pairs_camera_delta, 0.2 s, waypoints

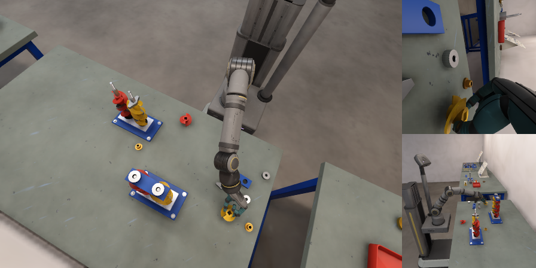R 107 286 653, -37 80 47, 86 48 -14, 12, tips 13 20 104, 13 54 105, 6 36 58. Base. Camera 1502, 8 -42 -90

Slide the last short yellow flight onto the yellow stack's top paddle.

position x=-23 y=-38 z=-28 rotation rx=+0.2 ry=+0.3 rz=+0.5 grip=-12 thumb thumb_x=+1 thumb_y=+13 thumb_z=-3 index index_x=+2 index_y=-12 index_z=-4 middle middle_x=+0 middle_y=+0 middle_z=-1 | base forward=+0 left=+1 turn_left=+0.0
